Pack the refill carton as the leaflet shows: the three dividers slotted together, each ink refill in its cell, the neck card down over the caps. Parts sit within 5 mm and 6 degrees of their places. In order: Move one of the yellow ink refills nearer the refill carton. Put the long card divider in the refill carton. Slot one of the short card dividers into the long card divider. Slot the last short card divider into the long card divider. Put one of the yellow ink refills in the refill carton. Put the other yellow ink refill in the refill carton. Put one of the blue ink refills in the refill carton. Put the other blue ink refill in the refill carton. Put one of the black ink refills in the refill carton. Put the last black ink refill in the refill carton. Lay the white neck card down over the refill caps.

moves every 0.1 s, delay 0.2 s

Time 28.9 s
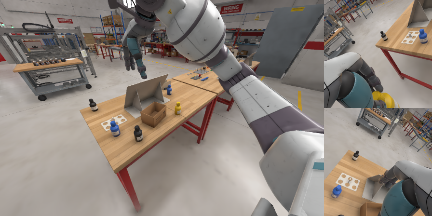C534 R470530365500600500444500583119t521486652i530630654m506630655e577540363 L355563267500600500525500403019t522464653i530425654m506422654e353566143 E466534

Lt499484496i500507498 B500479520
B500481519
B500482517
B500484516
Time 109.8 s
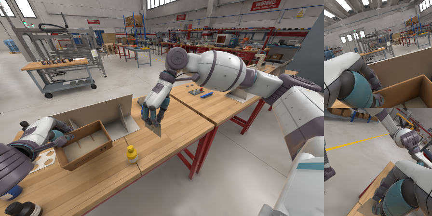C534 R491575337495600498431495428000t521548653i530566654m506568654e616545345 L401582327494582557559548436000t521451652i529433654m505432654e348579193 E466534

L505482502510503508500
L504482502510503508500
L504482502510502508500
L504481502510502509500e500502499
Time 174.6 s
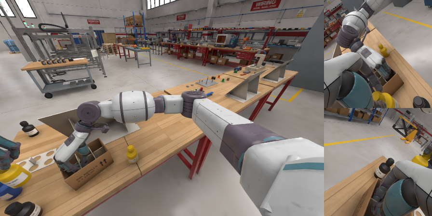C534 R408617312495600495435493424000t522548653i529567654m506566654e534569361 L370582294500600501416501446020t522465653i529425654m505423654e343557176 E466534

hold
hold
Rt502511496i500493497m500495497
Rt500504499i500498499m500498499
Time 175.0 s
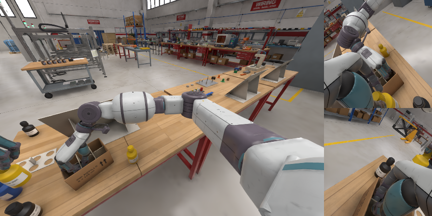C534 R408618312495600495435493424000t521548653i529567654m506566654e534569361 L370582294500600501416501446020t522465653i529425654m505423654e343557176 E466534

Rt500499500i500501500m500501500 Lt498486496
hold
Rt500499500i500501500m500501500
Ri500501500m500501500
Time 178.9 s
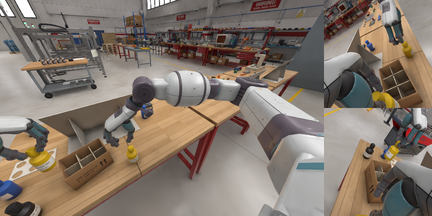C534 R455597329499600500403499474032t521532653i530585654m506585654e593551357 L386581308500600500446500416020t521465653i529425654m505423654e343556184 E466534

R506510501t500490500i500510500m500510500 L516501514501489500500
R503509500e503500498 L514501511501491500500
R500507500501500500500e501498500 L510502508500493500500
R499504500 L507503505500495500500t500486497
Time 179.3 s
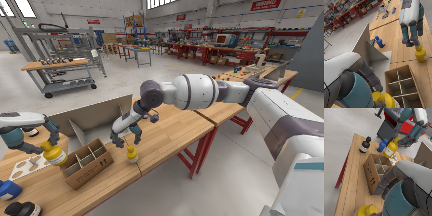C534 R459600330500600500402500483046t521525653i530592654m506592655e596552355 L392582314500600500460500408020t521465653i529425654m505423654e343557188 E466534

L503504503
L501502501
R500500500 L500501500
hold
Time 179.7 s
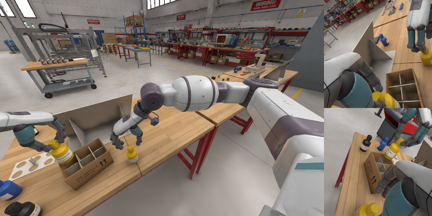C534 R459602330500600501402500483054t521521653i530595654m506596655e596551355 L395583316500600500467500406020t521465653i529425654m505423654e343557191 E466534

hold
L500500500
L500501500
L500503500
L499505500499500499500
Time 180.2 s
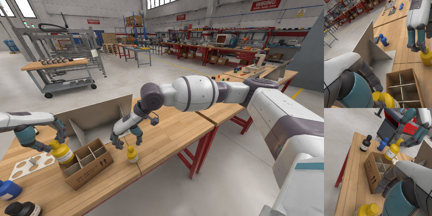C534 R459602330500600501402500483054t521521653i530595654m506596655e596551355 L395583316500600500467500406020t521465653i529425654m505423654e343557191 E466534

L499505500
L500505500499500500500
L501506500499500500500
L501507500
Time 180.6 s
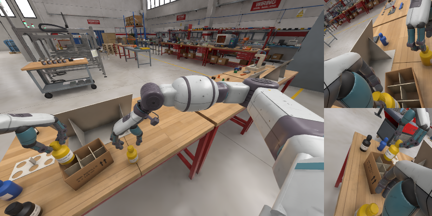C534 R459602330500600501402500483054t521521653i530595654m506596655e597551355 L395585316501600499467499406020t521465653i529425654m505423654e343558191 E466534

L500506500
L499505500
L499505500
L499506500
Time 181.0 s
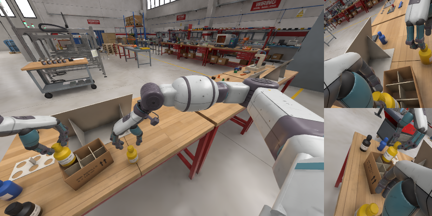C534 R459602330500600501402500483054t521521653i530595654m506596655e596551355 L395588316501600498467498406020t521465653i529425654m505423654e343559191 E466534

L499507501
L499508501
L499511500
R500501501t500501500i500499500m500499500 L499514500
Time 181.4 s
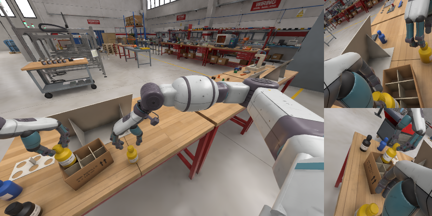C534 R459602330500600501402500483054t521521653i530595654m506596655e596551355 L394590317501600498467499406020t521465653i529425654m505423654e343560190 E466534

R500504500 L500516500
R500506500t500502500m500498500 L501517500e501503498
R500508500t500502500i500499500m500499500 L501517500
R500509501t500506500i500497500m500498500 L499515500
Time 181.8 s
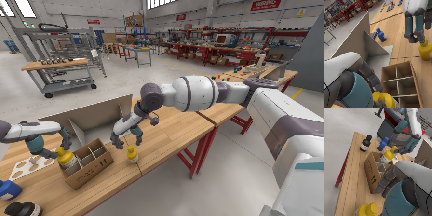C534 R459603330500600501402500483053t521521653i530595654m506595655e597552355 L394596317501600498467499406020t521465653i529425654m505423654e344563190 E466534

R500511500t500502500m500498500 L499515500
R500510500t500502500 L500515499
R501510500t501507499i500495499m500496499 L500514499
R501510500t500501500i500498500m500497500 L500510500
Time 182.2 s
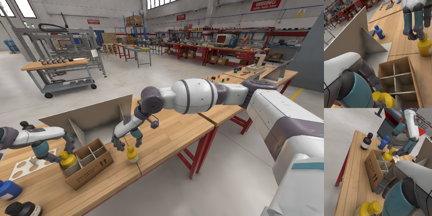C534 R459607330500600501402500483046t521525653i530592654m506592654e596554355 L394603317501600498467498406020t521465653i529425654m505423654e344565189 E466534

R501508500t500502500i500498500m500499500 L500507501
R500506501t499498501i500501501m500500501 L501506501
R500503501i500500501 L501505500
L500503499
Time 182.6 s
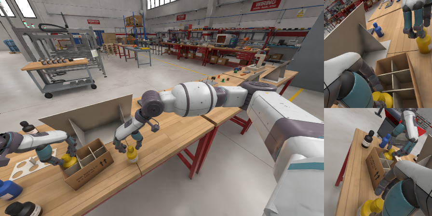C534 R459611330500600501402500483041t522528653i530589654m506590654e597555355 L394607317501600498467499406020t521465653i529425654m505423654e345567188 E466534

Ri500499500
L500500499
hold
hold
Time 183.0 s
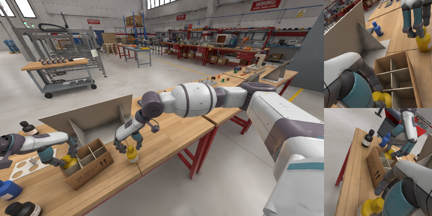C534 R459611330500600501402500483042t521527654i530589655m506590655e597555355 L394609317501600498467499406020t521465653i529425654m505423654e345567188 E466534

hold
Rt500505500i500495500m500496500 L500500500
Rt500506500i500494500m500494500 L500502500t500489497i500504499m501506497
Rt500506500i500494500m500494500 Lt500496499i500501499m500502499
Rt500506500i500493500m500494500 Lt500501500i500499500m500499500
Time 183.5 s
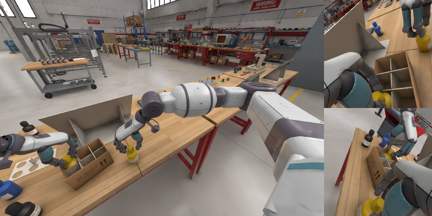C534 R459611330500600501402500483034t521531654i530585655m506586655e597555355 L394609317501600498467499406020t521465653i529425654m505423654e345567188 E466534

Rt500505500i500493500m500494500
Rt500505500i500493500m500494500 Lt500501500i500499500
Rt500501499i500498499m500499499 Li500499500m500499500
Rt501508498i500495498m500498499 Lt500503500i500497500m500497500
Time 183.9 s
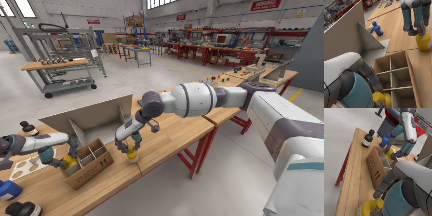C534 R459611330500600501402500483023t521535654i530578655m506580655e597555355 L394609317501600498467499406024t521467653i529423654m505422654e345567188 E466534

Rt501515496i500492497m500497498 Lt500504500i500497500m500496500
Rt502518495i500489497m500495498 Lt500503500m500498500
Rm500494498 Lt500499500i500497500m500498500
Ri499488497 Li500497500m500498500
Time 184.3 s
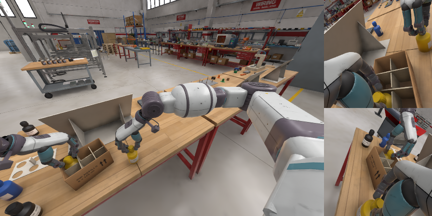C534 R459611330500600501402500483020t521537653i530578655m506580655e597555355 L394609317501600498467499406030t521470653i530420654m505418654e345567188 E466534

hold
Ri499488496 Li500498501
hold
hold
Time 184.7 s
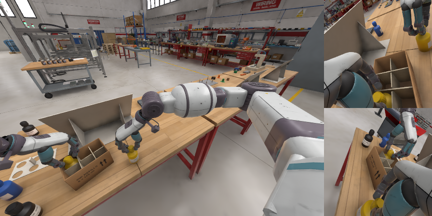C534 R459611330500600501402500483020t521538653i530577655m505579655e597555355 L394609317501600498467499406031t522468653i530417654m505416654e345567188 E466534

R500498500 L500499500
R500497500 L500497500m501499501
R500494499 L500494500
R500492499 L500492499
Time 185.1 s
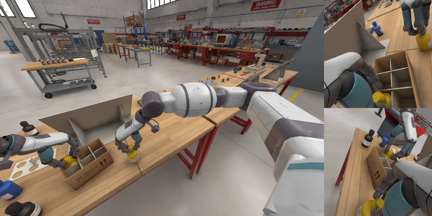C534 R459611330500600501402500483020t521537653i530577655m505579655e597555355 L394609317501600498467499406032t522468653i530416655m505416654e345567188 E466534

R499487499 L499489498
R497483500 L496487495
R494479499 L493485491
R492477499 L489485487i500499500
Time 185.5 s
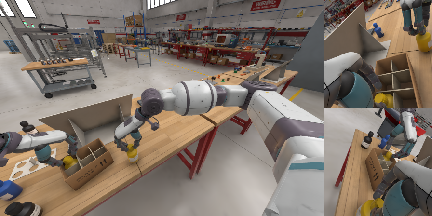C534 R459606330500600501402500483020t521537653i530577655m505579655e596554355 L394605316501600498467499406032t522468653i530416655m506415655e344566187 E466534

R490474498 L484486484e498488481
R489471499e486487506 L478489483500501500500t500501500i500498500m500499500e498488476
R488471499e487486507 L472491483t500502500
R488473500e485487506 L468493484500502500500
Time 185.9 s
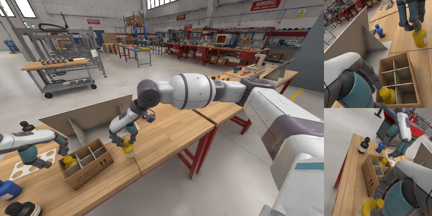C534 R455596330500600501402500483020t521537653i530577655m505579655e592550357 L388599310501600498466499406033t522468653i530415655m506415655e344561180 E466534

R487476499 L463496485500503500500t500503500i500498500m500497500
R485477499 L460496487500503500500t500501500i500499500m500499500
R482483498500499500500 L458499486500503500500t500504500i500496500m500496500
R478486499500498500500 L459500486500504500500t500501500i500499500m500499500
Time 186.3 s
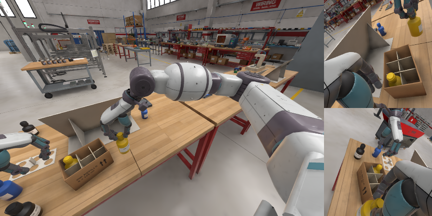C534 R450586329500600501402500483020t521537653i530577655m505579655e585546360 L373597304501600499463499407038t521471653i530413655m506413655e344559171 E466534

R475491498500497500500 L459501486500504500500t500504500i500496500m500496500
R473494497500497500500 L460501487501503501500t500501500i500499500m500499500e502496488
R473498496500497500500 L461502487500503501500t500504500i500496500m500496500e501494489
R473500496500497500500 L463502488500503501500t500501500i500499500m500500499
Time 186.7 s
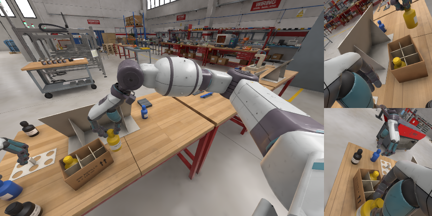C534 R440582328500600500402500479020t521537653i530577655m505579655e574545363 L357597298501600500458500409044t521474653i530410655m506409655e345558165 E466534

R473502496500497500500e472499505 L469505490500503500500t500504500i500496500m500496500
R473499497500497501500 L476506493t500504500
R476500498 L486509495500501500500m500497500
R481503498500498500500 L493509497
